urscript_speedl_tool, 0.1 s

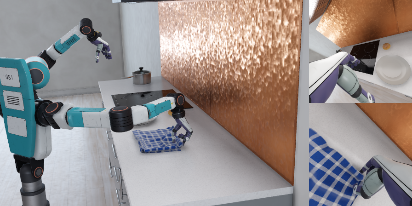R 88 673 1750, -41 91 -9, 89 42 17, 16, tips 15 23 122, 15 72 123, 6 36 87, -9 31 78, -18 32 70. L -310 301 2175, 0 100 0, -56 0 -83, 93, tips 15 10 122, 21 -103 119, 4 -105 123, -13 -106 119, -28 -102 98. Camera 1615, -1 26 97, 100 5 0

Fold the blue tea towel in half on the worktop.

speedl(in_tool([0.001, 0.014, -0.001, 0.00, 0.00, 0.00]), a=5) # right
rq_move(224) # right
set_thumb([-0.001, -0.049, 0.010]) # right
set_index([-0.002, 0.064, 0.010]) # right
set_middle([0.008, 0.000, 0.014]) # right
set_ring([0.000, 0.000, 0.000]) # right
set_little([0.000, 0.000, 0.000]) # right
speedl(in_tool([0.000, 0.000, 0.000, 0.00, 0.00, 0.00]), a=5) # left
rq_move(0) # left
set_thumb([0.000, 0.000, 0.000]) # left
set_index([0.000, 0.000, 0.000]) # left
set_middle([0.000, 0.000, 0.000]) # left
set_ring([0.000, 0.000, 0.000]) # left
set_little([0.000, 0.000, 0.000]) # left
